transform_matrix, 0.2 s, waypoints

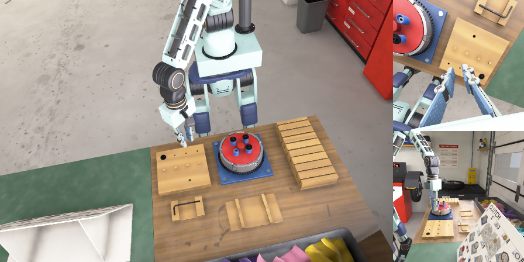R 433 -194 147, 0 1 -100, 62 -78 0, 20. Base. Camera 1023 -134 903, -63 -2 -77, 13 98 -13
matrix: 0.784 0.620 0.003 0.433 0.620 -0.784 0.008 -0.194 0.007 -0.004 -1.000 0.147; gripper: 0.020
base: 0.000 0.000 0.000

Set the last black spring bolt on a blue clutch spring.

matrix: 0.642 0.766 0.002 0.420 0.766 -0.642 -0.001 -0.251 0.000 0.002 -1.000 0.145
